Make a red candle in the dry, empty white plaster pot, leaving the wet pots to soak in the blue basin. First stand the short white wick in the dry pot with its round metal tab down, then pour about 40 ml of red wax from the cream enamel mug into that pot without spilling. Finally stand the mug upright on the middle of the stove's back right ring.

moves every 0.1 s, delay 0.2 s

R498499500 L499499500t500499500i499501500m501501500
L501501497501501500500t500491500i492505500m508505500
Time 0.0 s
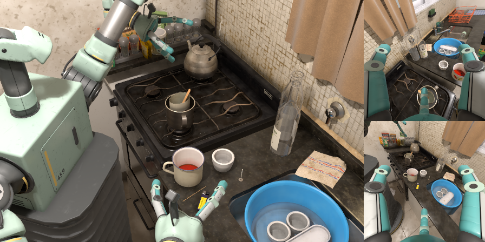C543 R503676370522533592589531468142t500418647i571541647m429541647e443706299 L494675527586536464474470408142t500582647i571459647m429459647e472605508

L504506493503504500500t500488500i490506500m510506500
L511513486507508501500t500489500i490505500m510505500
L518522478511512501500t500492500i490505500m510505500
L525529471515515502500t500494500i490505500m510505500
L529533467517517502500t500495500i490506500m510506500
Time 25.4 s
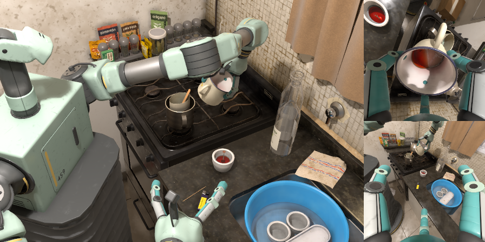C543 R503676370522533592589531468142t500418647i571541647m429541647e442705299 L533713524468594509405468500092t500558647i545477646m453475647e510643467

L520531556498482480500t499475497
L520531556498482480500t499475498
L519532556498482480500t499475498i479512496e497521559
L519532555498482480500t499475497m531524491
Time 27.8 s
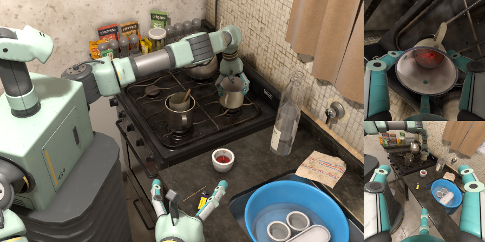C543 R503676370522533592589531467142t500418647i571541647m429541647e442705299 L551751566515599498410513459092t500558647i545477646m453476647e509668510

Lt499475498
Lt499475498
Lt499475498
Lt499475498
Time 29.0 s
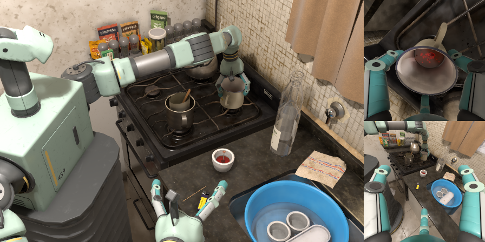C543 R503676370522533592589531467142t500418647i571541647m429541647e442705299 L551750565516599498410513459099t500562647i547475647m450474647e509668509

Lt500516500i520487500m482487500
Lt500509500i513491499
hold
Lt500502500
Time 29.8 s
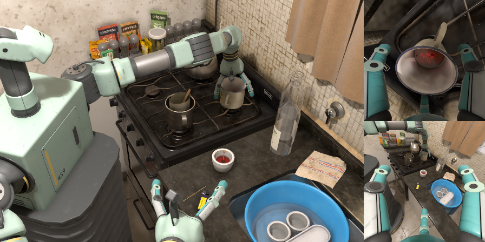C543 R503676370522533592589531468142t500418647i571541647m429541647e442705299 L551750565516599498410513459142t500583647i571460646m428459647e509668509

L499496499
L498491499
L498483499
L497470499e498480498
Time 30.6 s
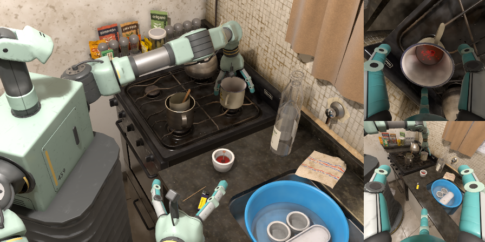C543 R503676370522533592589531468142t500418647i571541647m429541647e442705299 L551742565516599498410513459142t500582647i571459646m428459647e508660508

L471450479
L466458474
L465466474
L472476478
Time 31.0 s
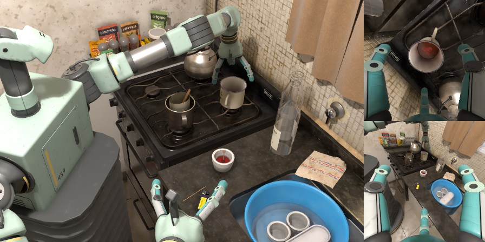C543 R503676370522533592589531468142t500418647i571541647m429541647e442705299 L546727562516599498410514459142t500582647i571459646m428459647e507646501

L479483485
L487490491
hold
hold
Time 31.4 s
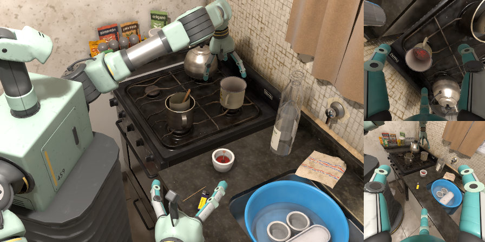C543 R503676370522533592589531468142t500418647i571541647m429541647e442705299 L538720555516599498410514459142t500582647i571459646m428459647e506639494

hold
hold
hold
hold
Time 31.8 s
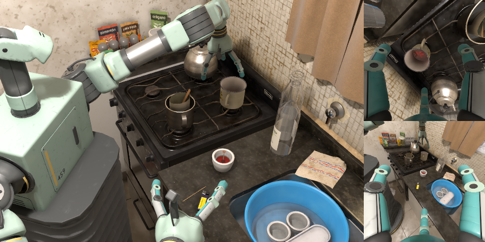C543 R503676370522533592589531468142t500418647i571541647m429541647e442705299 L537719555516599498410513459142t500582647i571459646m428459647e506638493

hold
hold
hold
hold
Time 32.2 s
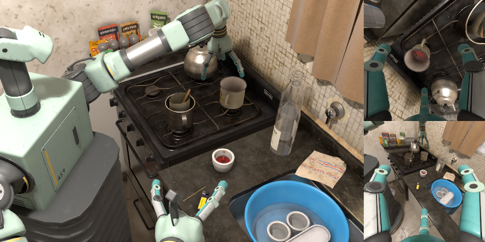C543 R503676370522533592589531468142t500418647i571541647m429541647e442705299 L537719555516599498410513459142t500582647i571459646m428459647e506638493

hold
hold
hold
hold
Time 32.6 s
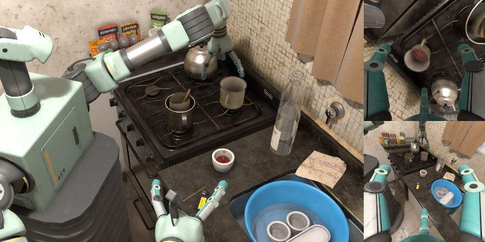C543 R503676370522533592589531468142t500418647i571541647m429541647e442705299 L537719555516599498410513459142t500582647i571459646m428459647e506638493

hold
hold
hold
hold
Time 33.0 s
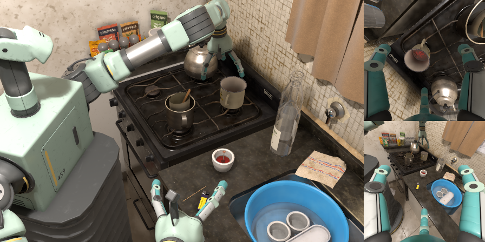C543 R503676370522533592589531468142t500418647i571541647m429541647e442705299 L537719555516599498410513459142t500582647i571459646m428459647e506638493

done
